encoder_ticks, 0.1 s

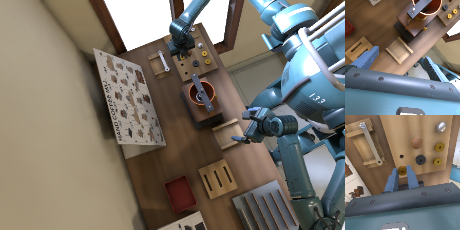R joints 100 79 -110 109 -91 80 -61, 394 -402 106, 0 1 -100, -100 0 0, 21. L joints 99 37 -83 139 -99 73 -129, 317 17 238, 28 -41 -87, -82 -58 0, 110. Torso joints 382. Base. Camera 576 215 1241, -3 -31 -95, -93 37 -9
3190,2951,801,3287,1012,2960,1354,21,3178,2465,1099,3629,926,2874,584,110,382,0,0,2048

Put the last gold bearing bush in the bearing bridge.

3221,2941,837,3303,1041,3022,1378,9,3178,2466,1099,3629,926,2874,584,110,382,0,0,2048
